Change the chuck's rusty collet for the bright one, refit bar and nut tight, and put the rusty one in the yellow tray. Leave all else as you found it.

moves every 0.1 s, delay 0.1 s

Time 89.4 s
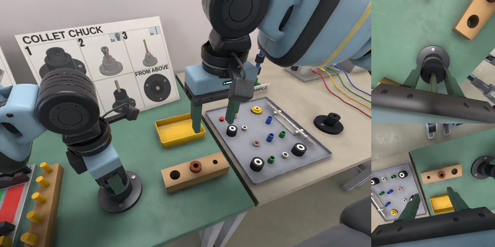C544 R516566318500600500405500468066e591528315 L461592302500600500559500420054e394540263

L500500499500497500511
L500500499500477500500
L500499500500456500500
L500499501500446500500e500497500
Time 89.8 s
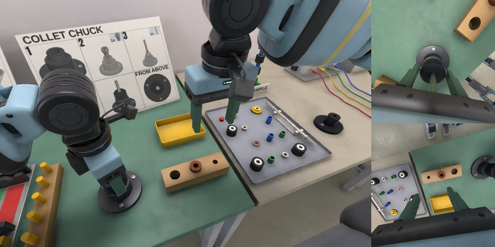C544 R516566318500600500405500468066e591528315 L461592301500600500570500428065e394540263

L500500501500445500500
L500500500500445500500
L500500500500445500500e499497499
L500499500500446500500
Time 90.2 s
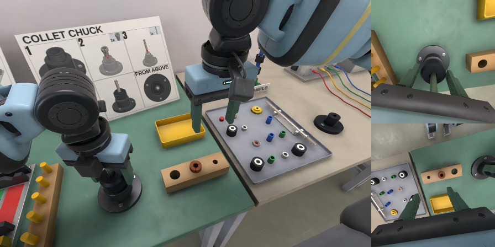C544 R516566318500600500405500468066e591528315 L461591302500600500599500512065e394539263

L500499500500445500500
L500501500500445500500e500498500
L500501500500445500500
L500500500500446500500
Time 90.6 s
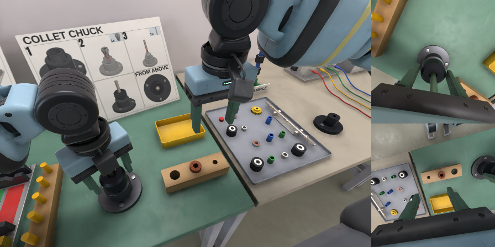C544 R516566318500600500405500468066e591528315 L461592302500600500567500574065e394539263

L500500500500446500500e500497500
L500500500500445500500
L500499500500444500500
L500500500499445500500e499496499
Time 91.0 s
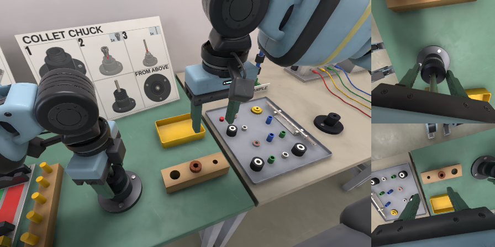C544 R516566318500600500405500468066e591528315 L461591302500600500491500600065e394538263

L500500500499445500500
L500500500500445500500
L500501500500445500500
L500500500500445500500e499495499
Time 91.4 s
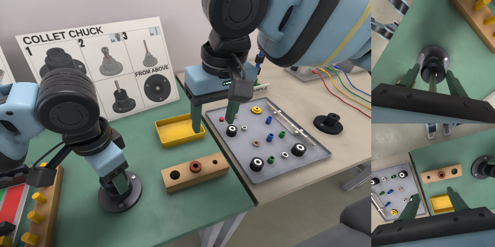C544 R516566318500600500405500468066e591528315 L461592302500600500421500561065e394537263

L500500500500445500500
L500500500500445500500
L500500500500449500460
L500500500500468500460
